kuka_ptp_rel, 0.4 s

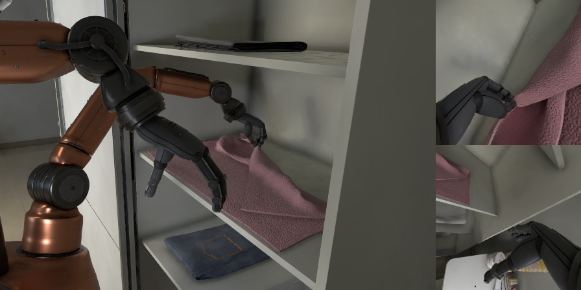R joints -25 3 2 95 -37 60 33, 447 -118 1163, 0 0 -100, 100 0 0, 81, tips 13 -10 103, 18 89 104, 3 90 105, -11 90 102. L joints 68 21 44 77 -31 36 -6, 498 552 1036, 10 8 -99, -94 -31 -12, 0, tips 13 -38 102, 14 -51 105, 3 -50 105, -11 -44 103. Torso joints 12. Camera 567 -532 1373, -17 94 -30, 98 19 3

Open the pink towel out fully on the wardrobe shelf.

R: PTP_REL {A1 0.01, A2 0.01, A3 -0.01, A4 -0.05, A5 0.03, A6 0.02, A7 -0.05}
L: PTP_REL {A1 -4.81, A2 7.03, A3 -0.41, A4 -11.33, A5 -5.07, A6 -4.50, A7 7.10}
